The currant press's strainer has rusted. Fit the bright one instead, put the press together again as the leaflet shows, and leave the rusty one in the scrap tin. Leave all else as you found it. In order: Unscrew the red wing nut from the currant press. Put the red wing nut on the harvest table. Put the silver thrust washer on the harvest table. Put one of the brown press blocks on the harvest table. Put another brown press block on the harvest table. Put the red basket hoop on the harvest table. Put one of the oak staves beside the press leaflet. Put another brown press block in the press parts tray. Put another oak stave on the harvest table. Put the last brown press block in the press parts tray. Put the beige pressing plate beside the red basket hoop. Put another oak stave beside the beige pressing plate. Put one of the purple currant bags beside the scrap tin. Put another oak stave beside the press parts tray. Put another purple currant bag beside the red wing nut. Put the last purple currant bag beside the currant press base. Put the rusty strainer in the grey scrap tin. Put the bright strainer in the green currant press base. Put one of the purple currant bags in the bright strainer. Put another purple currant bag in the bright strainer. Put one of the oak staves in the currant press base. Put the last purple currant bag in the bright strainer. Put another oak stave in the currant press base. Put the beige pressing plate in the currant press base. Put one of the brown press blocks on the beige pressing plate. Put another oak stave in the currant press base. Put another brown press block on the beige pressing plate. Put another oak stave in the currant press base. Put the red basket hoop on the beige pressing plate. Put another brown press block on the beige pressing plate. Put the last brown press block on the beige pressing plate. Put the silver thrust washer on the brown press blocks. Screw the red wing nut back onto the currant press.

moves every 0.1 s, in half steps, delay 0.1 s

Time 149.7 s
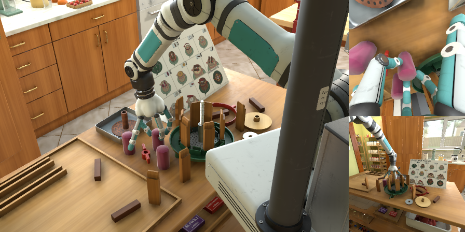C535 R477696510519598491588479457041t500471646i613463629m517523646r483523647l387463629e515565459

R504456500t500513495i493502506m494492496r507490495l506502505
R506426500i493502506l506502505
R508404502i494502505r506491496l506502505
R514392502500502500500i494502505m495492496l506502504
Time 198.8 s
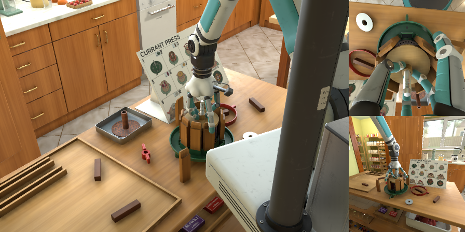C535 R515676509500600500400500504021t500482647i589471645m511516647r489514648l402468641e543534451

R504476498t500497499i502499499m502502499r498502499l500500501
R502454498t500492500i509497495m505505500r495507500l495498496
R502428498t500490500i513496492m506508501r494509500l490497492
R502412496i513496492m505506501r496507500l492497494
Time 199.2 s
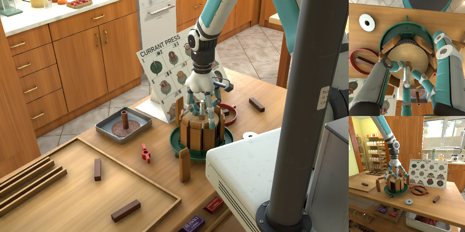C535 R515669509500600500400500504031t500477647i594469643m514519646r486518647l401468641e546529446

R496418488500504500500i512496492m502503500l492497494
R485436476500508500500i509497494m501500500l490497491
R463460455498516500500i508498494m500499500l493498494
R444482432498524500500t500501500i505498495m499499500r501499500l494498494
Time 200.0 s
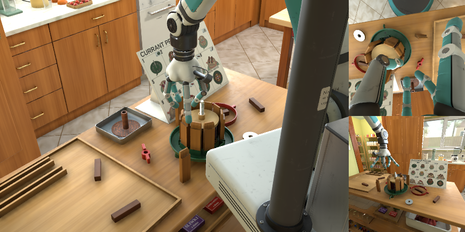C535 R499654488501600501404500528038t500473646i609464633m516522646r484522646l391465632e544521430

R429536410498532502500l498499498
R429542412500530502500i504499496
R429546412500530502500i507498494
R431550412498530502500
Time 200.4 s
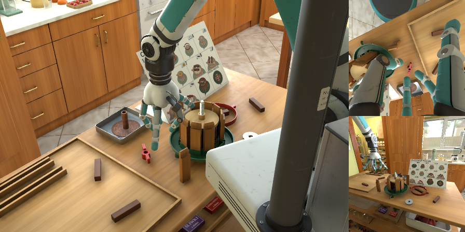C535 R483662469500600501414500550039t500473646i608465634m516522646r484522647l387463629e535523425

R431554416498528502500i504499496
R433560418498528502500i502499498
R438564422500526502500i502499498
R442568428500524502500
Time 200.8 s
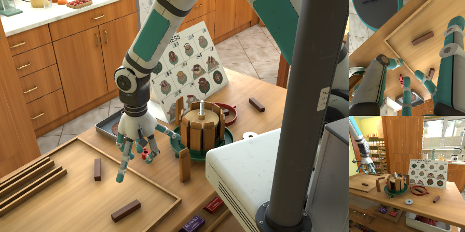C535 R467674450501600500427500569039t500473646i611464631m516522646r484522647l387463629e521529422

R452572441498520502500i501500499
R465572457498516502500
R481562477
R496546492500502502500
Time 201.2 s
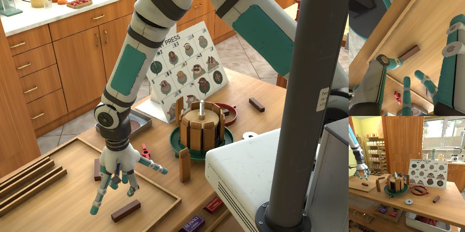C535 R456691436501600500440500580039t500473646i613464629m516522646r484522647l387463629e505542419

R504524498
R504506500
hold
hold
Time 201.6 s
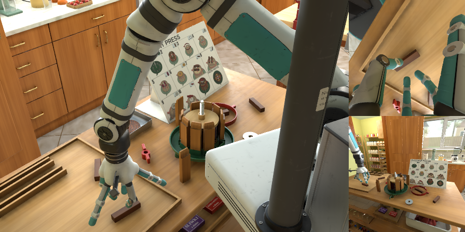C535 R455696435500600500440500580039t500473646i613464629m516522646r484522647l387463629e503545420

R504520500
R506542498500498500500t500501500m499499500r501499500
R506548498t500504500m497496500r503496500
R502542500t500504500
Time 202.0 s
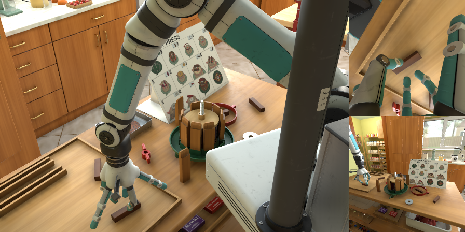C535 R456702435500600500439500579038t500473646i613464629m516522647r484522647l387463629e500550421

R502524500t500504500m497496500r503496500
R502508500t500504500m497496500r503496500
R504502498t500504500m497496500r503496500
Rt500504500m497496500r503495500
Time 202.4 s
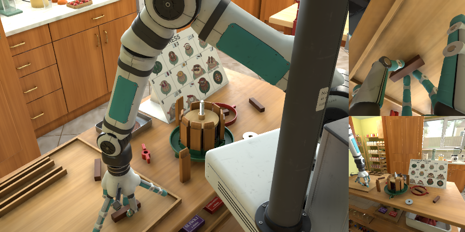C535 R456707436500600500439500579027t500478646i613464629m513517647r488517647l387463629e498553422

Rt500504500m497496500r503495500
Rt500499500m497496500r500499500
Rt500502499m499498499r502497498
Rt500507497i497501502m498496497r504495496l502501502
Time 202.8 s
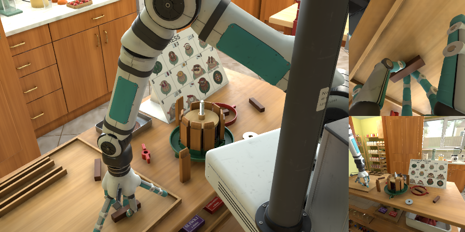C535 R456708435500600500439500579020t500480647i613464629m510514647r490514648l387463629e498553422

R502496500t500511494i494502505m496494495r505492495l505502505
R502478500t500512494i494502505m495492495r505492495l506502505
R504456502i494502505l506502505
R512430508500498502500i494502505m497492496l506502505
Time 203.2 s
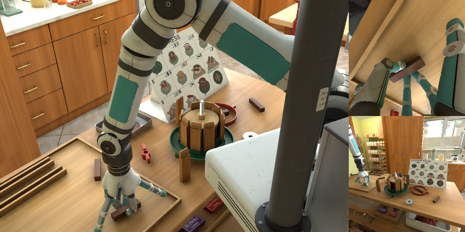C535 R456705435500600500439500579017t500482646i607465634m508513646r492513646l392465634e500549421

R523412517i494502504r503491496l506502505
R537404535500496500500i494502504l506502505
R552408550500494498500i493502504
R562414562500494498500i493502504
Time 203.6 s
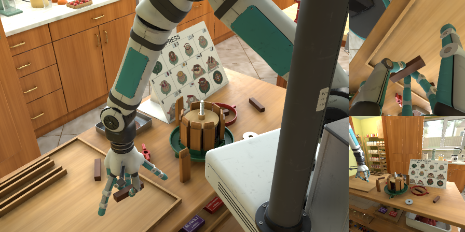C535 R462686441499600500437499578017t500482646i600468639m508513646r492513646l399467639e514534422

R568420568500494500500i493502504
R572426572500492500500i494502503m498492496r502491496
R574430574500492498500i495502503
R574436578502492498500
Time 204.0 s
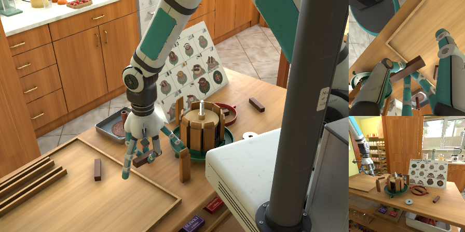C535 R477669457499600499433500574017t500482646i592470644m508513646r491513646l400468640e531524424

R579440582502492498500
R583446584500492498500
R585452585500492498500
R585460587502490498500
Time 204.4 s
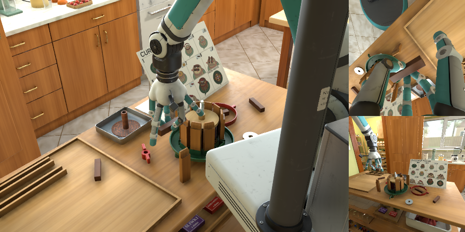C535 R491657473499600499429500570017t500482646i590471645m508513646r491513646l400468640e542520425

R585470587502490498500i499500500m499491496r501491496
R585480587502492500500
R583492584502492500500
R572510570500492498500
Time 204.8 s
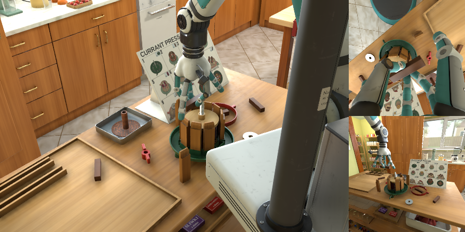C535 R509651492499600500424499565017t500482646i589471645m509513646r491513646l400468640e550519428

R554528552500494498500
R529550529
R510566510
R504560502
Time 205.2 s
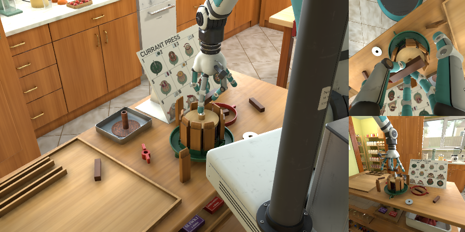C535 R521657504499600499422500562017t500482646i589471645m509513646r491513646l400468640e551523438

R502544500
R502522498502500500500
R502506498m500491496r500491496
hold
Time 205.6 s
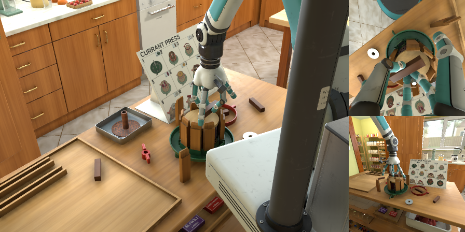C535 R521667504500600500421500562017t500482646i589471645m509513646r491513646l400468640e548527444

hold
R504510496500500498500
R504522494500498496500
R504526496
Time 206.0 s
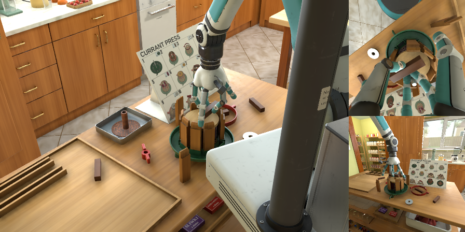C535 R521668504501600500421501562017t500481646i589471645m509512646r491512646l400468640e548527444

R502526498
R502526498
R502524498
R504514498
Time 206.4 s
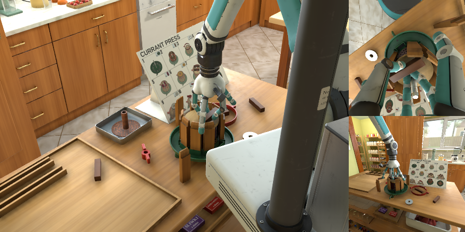C535 R521675503502600500421502561017t500481647i589471645m509512646r491512646l400468640e546531449

Rt500513493m501492497r500493497
hold
hold
Rt500507497m501496499r500496499
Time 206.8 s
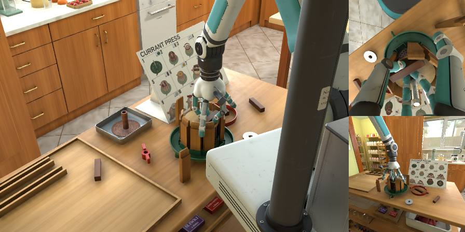C535 R521676503502600500421501561017t500481647i589471645m509512646r491512646l400468640e546531449

R500496498t500499500m500499500r500499500
Rm500501500r499500500
R502496500m501501500r500501500
R502494500t500500499r500502499
R502494500502500504500m501501499
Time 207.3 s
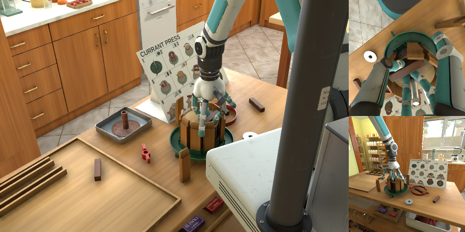C535 R521676503502600500421502561020t500479647i589471645m509513646r490512646l400468640e546531449

R502494498510500516500t500496500i502499499m503505500r497505500l499500499
R502492498519502527500t500492499i512496494m507510500r493511501l493498495
R504490500519502527500t500489499i516495491m510514500r491517501
R504492502515500520500t500490500i515495490m509513501r489520501l492497493
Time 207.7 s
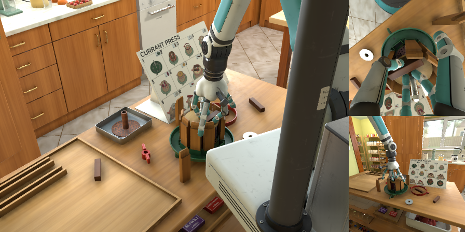C535 R521675503491599507422488561029t500474647i592470644m513517646r487514645l399467639e549528446

R502496500512500516500i512496491m505507501r493513501l493498494
R502496498510500514500i509497493r498503501l494498494
R502494500510500512500i506498495r501498500
R498494504508500508500r502497500
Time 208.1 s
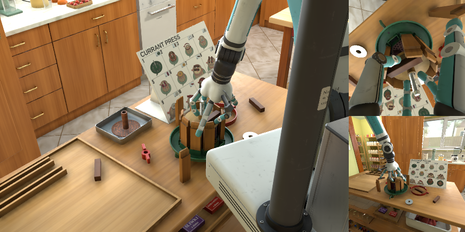C535 R521674504477596518425471559057t500465647i611464631m521528646r478531647l389464631e553526444

R490496508r501498500l498499499
R488498508
R490498506
R496498504
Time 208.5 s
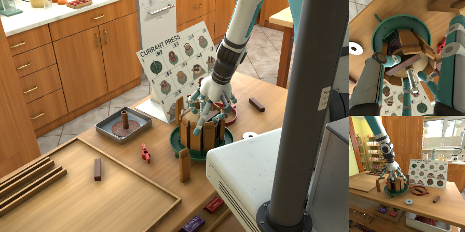C535 R519673506475595520426468559055t500464647i612464630m521528646r479529647l387463629e552526444

hold
hold
R506496496
R508488494
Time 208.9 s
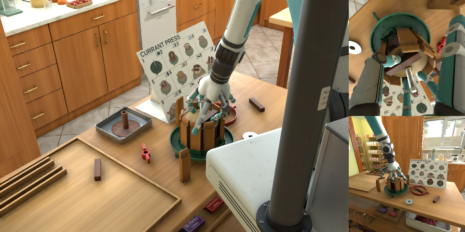C535 R518673507475595520426468559055t500464647i612464630m521528646r479529647l387463629e552527445

R506472496
R504452498
R502434496
R500424494
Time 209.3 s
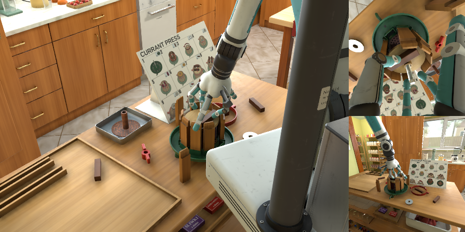C535 R519666506475595520426467559055t500464647i612464630m521528646r479529647l387463629e555522437

R489440474496504496500
R477466453490508490500t500502500m499499500r501499500
R462494431488512486500t500506500m497496500r503496500
R453514415486516484500t500509500m495493500r505493500
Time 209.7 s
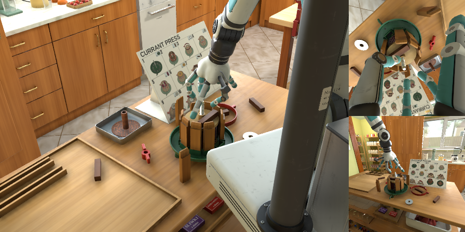C535 R516655500479596518426472562055t500465647i612464630m521528646r479529647l387463629e556518428

R451530407481518483500t500508500m494492500r506491500
R451538407481518483500t500506500m497496500r503496500
R457546415484516486500t500504500m497496500r503496500
R466552427484514488500t500504499m498498499r502498499l501500501
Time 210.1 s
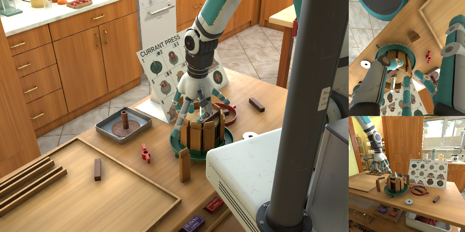C535 R505661481494599508432490573036t500474647i612464630m515521647r485521647l387463629e548518426

R479550453488508492500t500501500m499499500r501499500l500501500
R491542478494504498500t500502499m499499499r501499499l500501500
R500524492t500505498i499500501m498497499r502496499l502501501
Rt500501500i500500499m501500500r500499500l499499499
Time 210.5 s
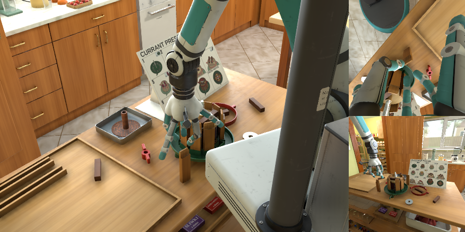C535 R500672469500600500437500578031t500477646i612464630m514519646r486519646l388464630e538523430

Rt500502499i499500500m499498499r501498499l500500501
Rt500497501i502499498m500501501r500501501l499499499
R502502500i502499498
R500520504i504499496l499499499
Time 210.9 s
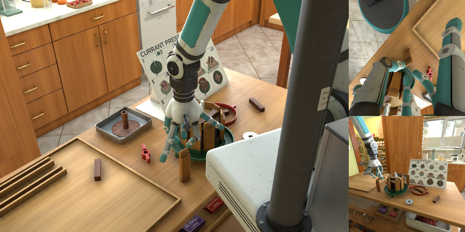C535 R500673469500600500437500578027t500480645i609464633m513518646r487517646l388464630e537524430

R498538506500498500500t500500501m500499500r500499500l498499498
R498544504t500504500i501500499m498496500r503496500
R502540502t500505500m497496500r503496500
R504524500t500505500m497496500r503496500l499500499
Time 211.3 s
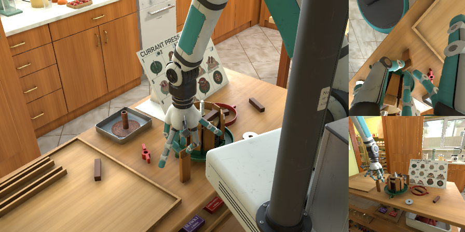C535 R499680470500600500437500578027t500479647i613463629m513518647r487517647l388463630e533528435

R502508498t500505500m497496500r503495500
R502502498t500505500m497496500r503495500
Rt500505500m497496500r503495500
R504500500t500505500m497495500r504495500
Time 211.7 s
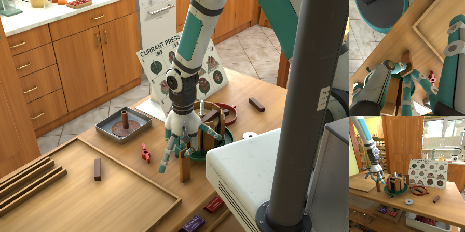C535 R499684470500600500437500577013t500486647i613463629m509512647r491511647l387463629e531530437

Rt500505500m497495500r504495500
R502500498t500500499m496495500r501499499
Rt500504498m497497498r503496497
Rt500511494i496501503m494493494r506491494l504501504
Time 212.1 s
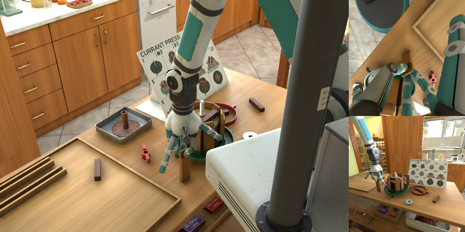C535 R499684470500600500437500578008t500488648i613463629m507509648r493509648l387463629e531530437

Rt500517490i494502505m492489491r510487491l506502505
R504496500t500517489i494502505m491488490r510486490l506502505
R504478500i494502505m491487490l506502505
R508456498i494502505l506502505
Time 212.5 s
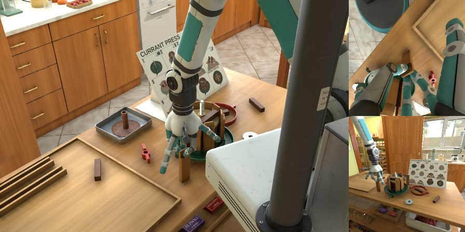C535 R499684470500600500437500577005t500490646i607465634m506509647r494508647l393465634e532529437

R532438497500496500500t500516490i494502504l506502505
R564432500500492500500i494502504r509486490l506502504
R594440509500488500500i494502504l504502503
R615456520500484500500i493502504l503501502
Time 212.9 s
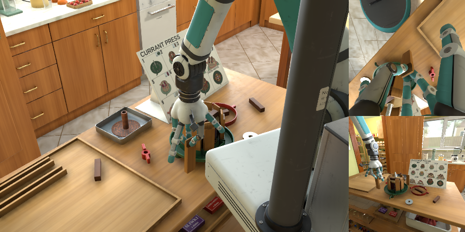C535 R506672470500600500434500576005t500490646i600467639m506509647r494508647l399467639e541522430

R612474549500482500500i493502504l504501502
R596486575500482498500i493502504r509485490l502501501
R571494582500486498500i495502503l502501501
R548498575500490498500l503501502
